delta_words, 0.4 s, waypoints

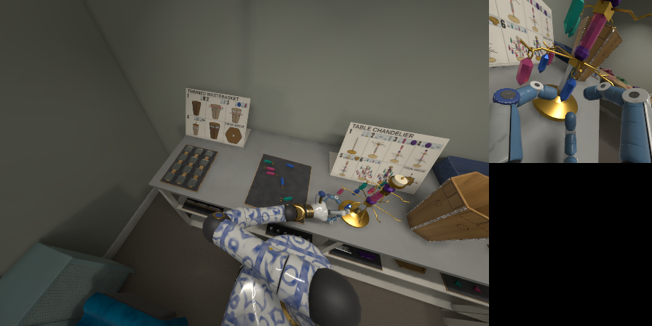R 437 696 287, 100 1 8, 8 6 -100, 44, tips 0 -30 133, 26 15 133, -26 15 133. Base. Head 20 52. Camera 1607, 0 79 61, 100 0 0

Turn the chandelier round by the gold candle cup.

R left 70 up 55 near 29 tipaway 15 cw 12 tipleft 13 open 5t500497501i503502501m497502501 B500500500
